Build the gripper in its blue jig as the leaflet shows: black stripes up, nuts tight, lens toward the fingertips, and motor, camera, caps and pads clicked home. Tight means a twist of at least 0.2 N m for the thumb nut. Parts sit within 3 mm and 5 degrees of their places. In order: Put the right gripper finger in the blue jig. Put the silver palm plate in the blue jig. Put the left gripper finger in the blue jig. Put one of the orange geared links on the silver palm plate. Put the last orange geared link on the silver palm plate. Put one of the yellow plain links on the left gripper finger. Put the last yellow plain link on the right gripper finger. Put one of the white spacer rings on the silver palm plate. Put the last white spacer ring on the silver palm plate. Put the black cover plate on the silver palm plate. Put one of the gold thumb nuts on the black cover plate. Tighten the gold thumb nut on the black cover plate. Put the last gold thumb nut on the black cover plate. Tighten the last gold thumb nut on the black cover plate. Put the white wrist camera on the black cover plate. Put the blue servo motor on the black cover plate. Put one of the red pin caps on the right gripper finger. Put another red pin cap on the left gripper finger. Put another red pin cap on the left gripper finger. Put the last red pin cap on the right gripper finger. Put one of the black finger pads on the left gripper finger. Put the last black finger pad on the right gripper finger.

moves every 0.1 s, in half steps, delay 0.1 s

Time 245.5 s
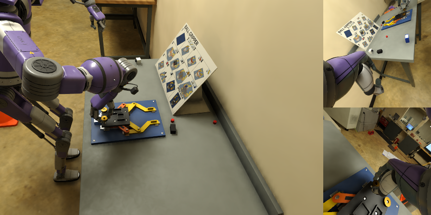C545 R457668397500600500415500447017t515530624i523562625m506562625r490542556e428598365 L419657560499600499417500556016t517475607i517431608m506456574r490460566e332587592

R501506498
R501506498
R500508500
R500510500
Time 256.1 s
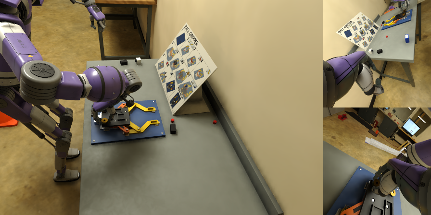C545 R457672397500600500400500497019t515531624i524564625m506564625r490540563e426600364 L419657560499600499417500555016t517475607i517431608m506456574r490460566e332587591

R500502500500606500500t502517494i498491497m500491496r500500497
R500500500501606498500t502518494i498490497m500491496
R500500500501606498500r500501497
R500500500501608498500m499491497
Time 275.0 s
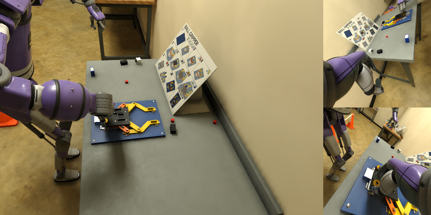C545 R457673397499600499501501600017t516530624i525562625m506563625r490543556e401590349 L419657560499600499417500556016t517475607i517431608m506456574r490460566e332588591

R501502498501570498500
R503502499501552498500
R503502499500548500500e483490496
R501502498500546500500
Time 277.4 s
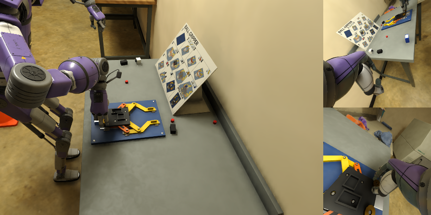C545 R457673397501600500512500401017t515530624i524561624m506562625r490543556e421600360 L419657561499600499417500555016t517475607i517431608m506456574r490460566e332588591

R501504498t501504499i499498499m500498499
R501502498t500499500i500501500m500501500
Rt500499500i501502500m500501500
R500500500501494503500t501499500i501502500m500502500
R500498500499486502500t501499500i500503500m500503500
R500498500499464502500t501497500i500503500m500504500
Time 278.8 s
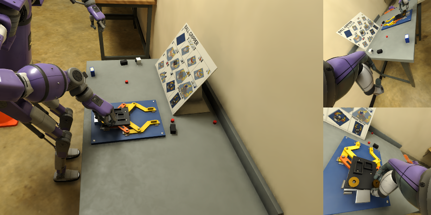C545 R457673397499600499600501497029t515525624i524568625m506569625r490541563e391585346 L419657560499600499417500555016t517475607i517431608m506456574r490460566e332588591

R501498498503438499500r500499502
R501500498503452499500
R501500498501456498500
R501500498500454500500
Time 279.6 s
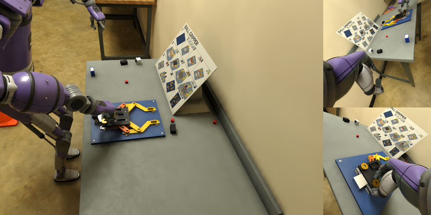C545 R457673396500600500574500567029t515525624i524569625m506569625r490540566e390582346 L419657560499600499417500556016t517475607i517431608m506456574r490460566e331588591

R502500501501458498500
R500500500500448500500
R499502502500426500500
R500500500500408500500
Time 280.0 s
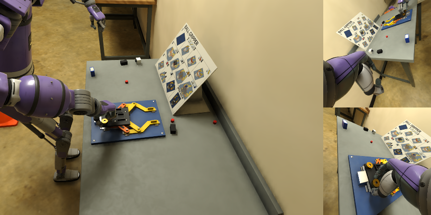C545 R457673396500600499548501588029t515525624i524569625m506569625r490540566e393585347 L419657560499600499417500556016t517475607i517431608m506456574r490460566e331588591

R502500501500398500500
R502500501499388502500
R500498500499386502500
R498498499499384502500e576536541
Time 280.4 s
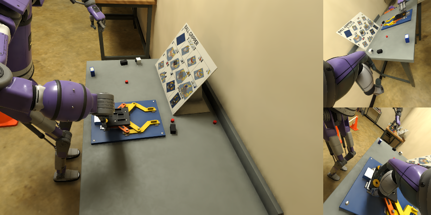C545 R457672397501600501463500593029t515525624i524569625m506569625r490540566e409596353 L419657560499600499417500556016t517475607i517431608m506456574r490460566e331588591

R500500500497386501500
R501502498496386499500
R499504497496386499500
R499502497497388501500e543508534
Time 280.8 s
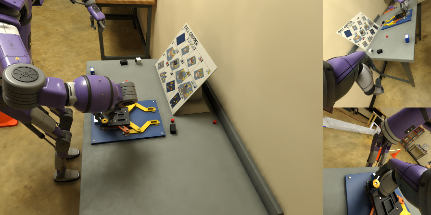C545 R457672397500600501409500542029t515525624i524569625m506569625r490540566e420600360 L419657560499600499417500556016t517475607i517431608m506456574r490460566e332588591

R500502500497396501500
R502502501497406498500
R500502500497430498500
R501502498498458499500
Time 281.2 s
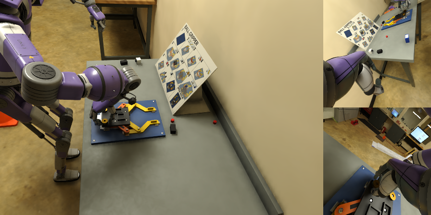C545 R457673397500600501406500465029t515525624i524569625m506569625r490540566e427602365 L419657561499600499417500556016t517475607i517431608m506456574r490460566e332588591

R501502498498478499500
hold
R500500500500500500500
hold
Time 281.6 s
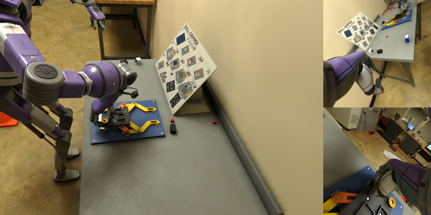C545 R457673396500600500416500446029t515525624i524569625m506569625r490540566e427602366 L419657560499600499417500556016t517475607i517431608m506456574r490460566e332588591

Rt500503500i500497500m500498500
Rt500505500i500495500m500496500
Ri500495500m500496500
Rt500502500i500495500m500496500
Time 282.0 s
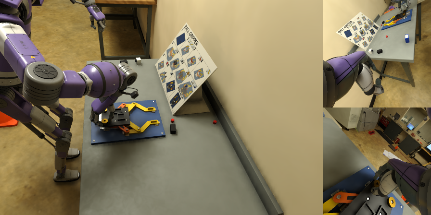C545 R457673396500600500415500447024t515527625i524565625m506566625r490540566e427602366 L419657560499600499417500556016t517475607i517431608m506456574r490460566e332588591

Rt500499500i500495500m500496500
Ri500495500m501500500
R499500502500502500500t500502500i500499500m500499500
R501500503500516500500t500511498i499497499m500497499r500500499
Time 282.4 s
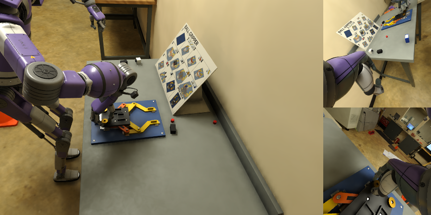C545 R457673396500600500415500447022t515526625i524561626m507564625r490540566e427602366 L419657560499600499417500556016t517475607i517431608m506456574r490460566e332588591

R502502504500536500500t501518495i499494497m499493497r500500497
R502502501500560500500t501515495
R502500501500580500500t502514496i498491497m500492497r500500497e490494491
R502500501500594500500t502515496m500491497r500500497
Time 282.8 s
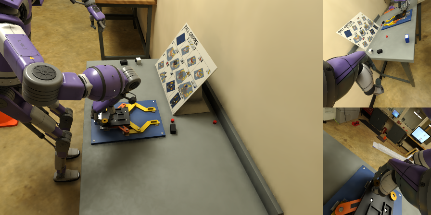C545 R457673397500600500401500487018t515530624i524562625m506564625r490540563e426602365 L419657560499600499417500555016t517475607i517431608m506456574r490460566e332588591

R502500501500606500500t502517495i498490497
R502500501501610498500t502518494i498488496m499489496r500500497
R502502501501612498500t501519494r500500497
R502500501501610498500i497487496m500489496
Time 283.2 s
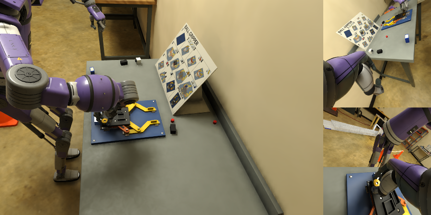C545 R457673397500600499423500564017t516530624i525562625m506563625r490540559e417600358 L419657560499600499417500556016t517475607i517431608m506456574r490460566e332587592

R502500501501612498500r500501498
R503500499501608498500
R504502498501610498500
R504502498501610498500r500501499
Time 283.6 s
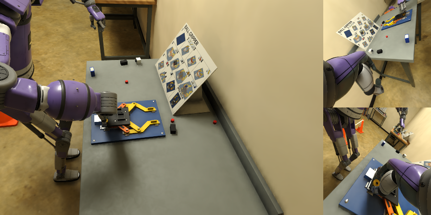C545 R457673397499600499487501599017t516530624i524562626m506563625r490541558e405594351 L419657560499600499417500556016t517475607i517431608m506456574r490460566e332587592

R504502498501606498500
R501502498501580498500t501518494i498489496r500501499
R500500500499556497500e473482494
R502500501498540499500
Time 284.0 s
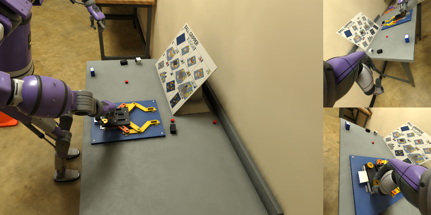C545 R457673396500600500556501583011t515533624i524560625m506558623r490542556e393583346 L419657561499600499417500556016t517475607i517431608m506456574r490460566e332588591

R500500500500538500500
R500502500500540500500t503519494r500501499
R499502502500540500500
R499502502500542500500
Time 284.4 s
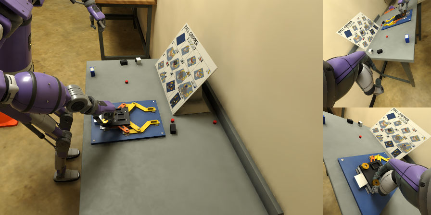C545 R457673396500600499576501565013t515532624i524561625m506559624r490543556e391581346 L419657561499600499417500555016t517475607i517431608m506456574r490460566e331588591

R499502502500542500500
R502500501500542500500t505520493i498489497
R502500501500542500500
R502500501500544500500t503520493m500493497
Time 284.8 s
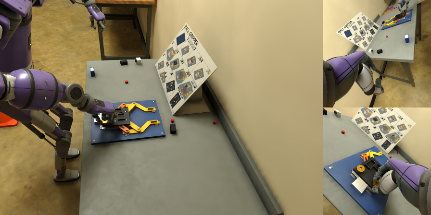C545 R457673397500600500592501539011t514533624i524560625m506558623r490543556e389582346 L419657560499600499417500556016t517475607i517431608m506456574r490460566e331588591

R502500501500548500500
R503500499501544498500
R503500499499528497500
hold
